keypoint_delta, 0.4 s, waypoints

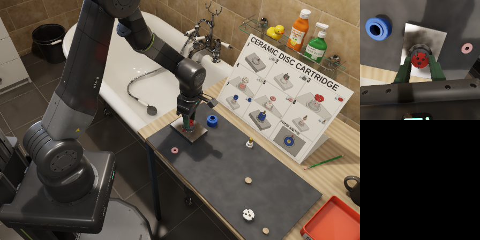R 37 836 729, 0 100 0, -49 0 -87, 33. Base. Camera 903, 0 75 66, 100 0 0

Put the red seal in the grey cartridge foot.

R499506500498499496502499504 B500500500
